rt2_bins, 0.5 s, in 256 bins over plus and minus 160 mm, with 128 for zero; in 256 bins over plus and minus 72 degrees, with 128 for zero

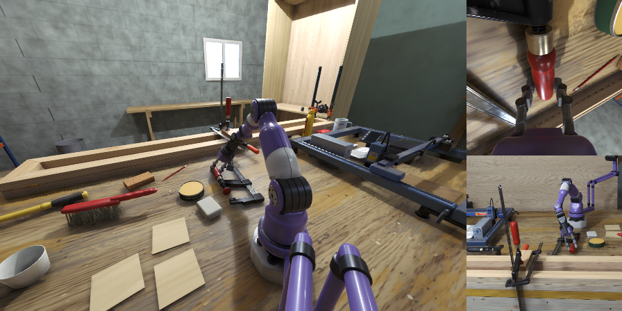R 317 -322 27, 51 -2 -86, 71 58 40, 33. Camera 28 312 438, 27 -86 -43, -95 -30 0

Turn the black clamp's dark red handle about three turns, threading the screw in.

0 130 131 128 100 161 123 182
